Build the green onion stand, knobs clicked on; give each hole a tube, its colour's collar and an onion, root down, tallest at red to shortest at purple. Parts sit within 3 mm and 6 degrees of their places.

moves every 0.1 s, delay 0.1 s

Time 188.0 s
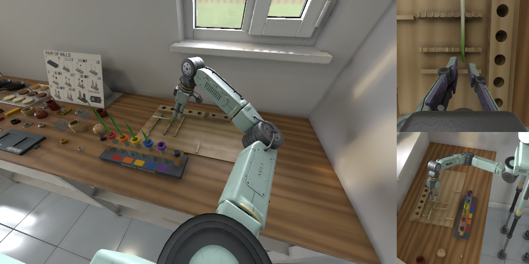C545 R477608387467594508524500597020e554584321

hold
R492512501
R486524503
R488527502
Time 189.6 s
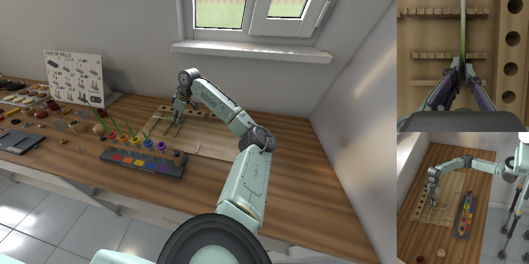C545 R473618388467594508524500597008e552590321

R500471498e500480502
R501465490495505501500
R502468481489511502500
R502474478482518503500
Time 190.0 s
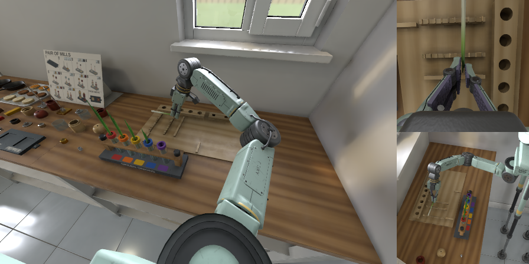C545 R473605384466594504532508594007e552582322

R502479478476523504500
R502479476473526504500e503493499
R502478473473527504500e510483494
R503476471473527504500e515485491
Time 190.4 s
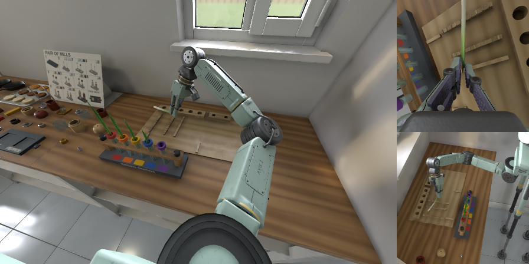C545 R474596374459590484561540569007e553579321

R503476471473527505500e516494490
R502477472474526505500e517502489
R502477472473526505500e519504487
R503476471473526505500e522504484
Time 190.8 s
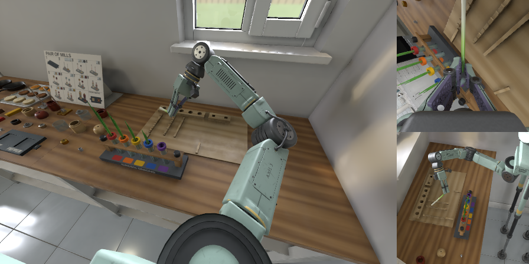C545 R475587361444578471575562521007e561578316

R503475471473526505500e524507481
R502476472473526505500e523512480
R502476473473526505500
R503476472473526505500
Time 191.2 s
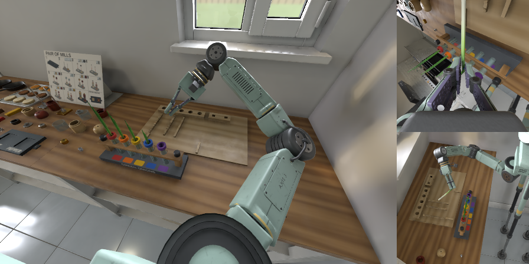C545 R476576349427561469569565467007e571581307

R503475472473526505500
R503475472473527505500
R503476473473527504500e526502462
R502477474474526504500e521509466
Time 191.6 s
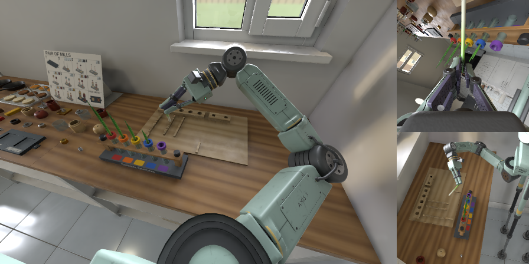C545 R477565338414546480543546422007e583582292

R501478475474526505500e520509464
R501481478473526505500e517509466
R498484480474525505500
R490490481480520504500
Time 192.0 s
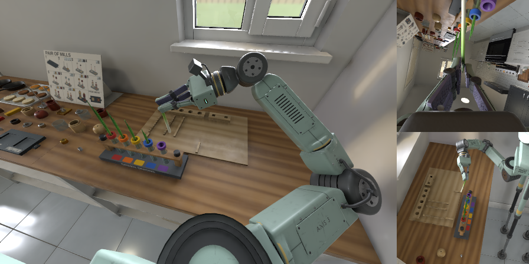C545 R478557329407537496511517402007e589584281

R483495482486514503500
R487498489492507502500
hold
hold
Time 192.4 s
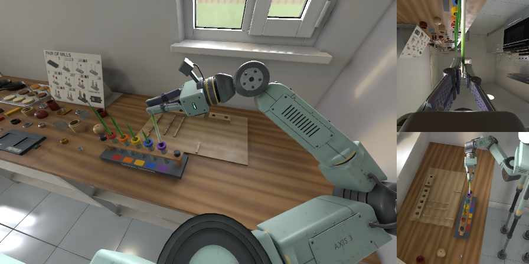C545 R473556323406534507492499400007e593578270

hold
R499506501
R499513502
R500519502
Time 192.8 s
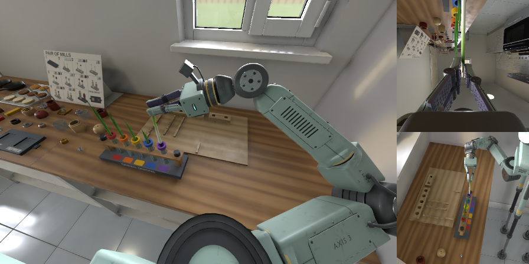C545 R472558323406534507493500400007e593580270

R500524501
R500534500
R500542500
R500544500e502524486
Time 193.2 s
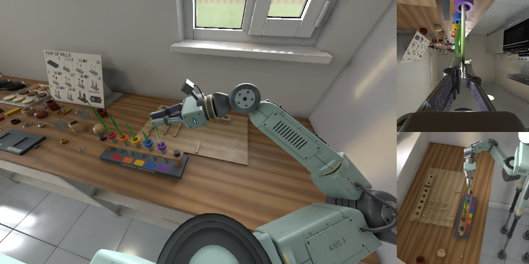C545 R472572324406533506493500400007e594590268

R500542500
R500533500
R500519499
R501508500
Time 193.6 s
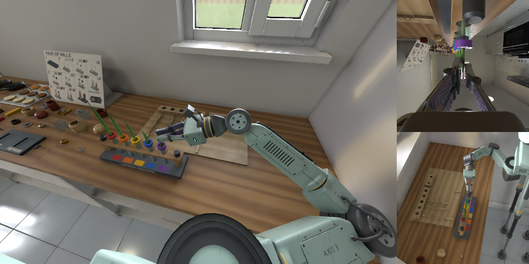C545 R472586323406533506493500400007e593598263

R501502500
hold
hold
R500500500500500500513
hold
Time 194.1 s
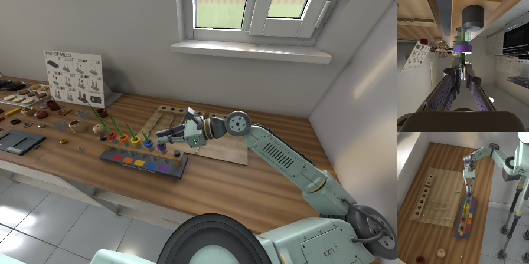C545 R472587323406534507493500400007e593598263

hold
hold
R503499500
R518495499
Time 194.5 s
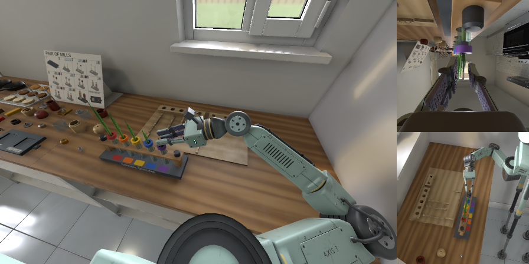C545 R473587323406534507493500400020e593598263

R533490499
R530479505
R519470513
R512466517e501476517
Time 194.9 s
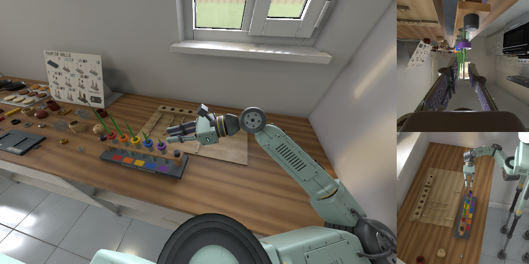C545 R483580325406533507493500400020e594598260

R511465518500500499540
R512465517
R511467516
R507479510
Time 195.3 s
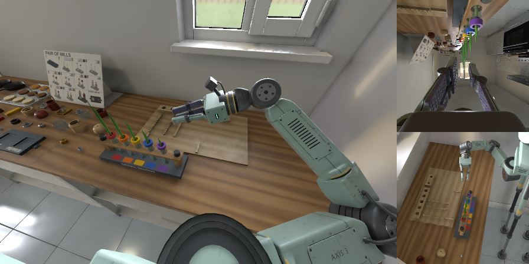C545 R489565332406535507493500400029e594587266

hold
hold
hold
hold
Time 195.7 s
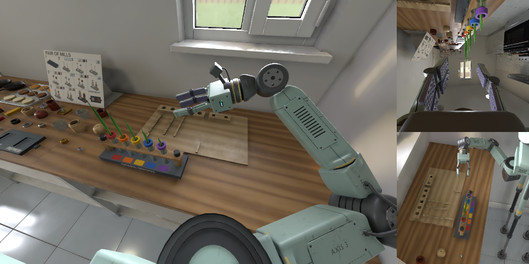C545 R490561334406534507493500400060e594586267

hold
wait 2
R500501501
hold
hold
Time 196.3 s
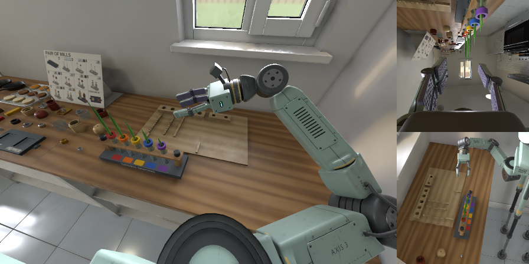C545 R490562334406534507493500400060e594586267

hold
hold
hold
hold
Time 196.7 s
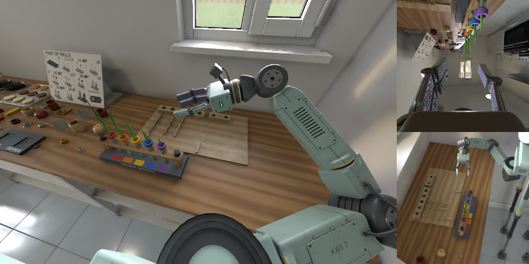C545 R490562334406534507493500400060e594586267

hold
hold
hold
hold
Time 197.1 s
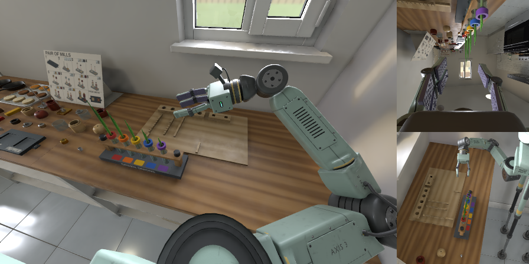C545 R490562334406534507493500400060e594586267

done
